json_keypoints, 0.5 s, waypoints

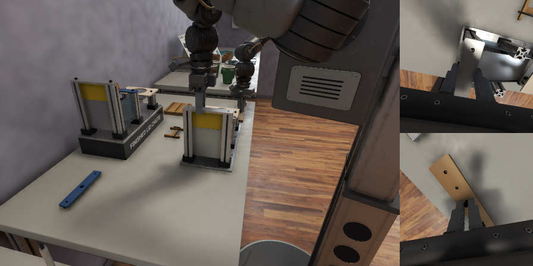R 423 -411 836, 0 0 -100, 100 -4 0, 9. L 379 67 1017, 1 0 -100, 31 -95 0, 29. Base. Camera 14 666 1301, 46 -75 -47, -85 -53 1
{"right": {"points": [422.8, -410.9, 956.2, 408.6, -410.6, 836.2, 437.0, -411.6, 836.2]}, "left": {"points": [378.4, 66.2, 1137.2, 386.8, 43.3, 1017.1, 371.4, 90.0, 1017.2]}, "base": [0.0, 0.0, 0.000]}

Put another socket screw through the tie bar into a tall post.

{"right": {"points": [422.7, -410.8, 956.1, 413.2, -410.8, 836.1, 433.2, -411.4, 836.1]}, "left": {"points": [380.2, 66.7, 1136.3, 391.8, 29.6, 1016.2, 367.2, 103.8, 1016.3]}, "base": [0.0, 0.0, -0.001]}
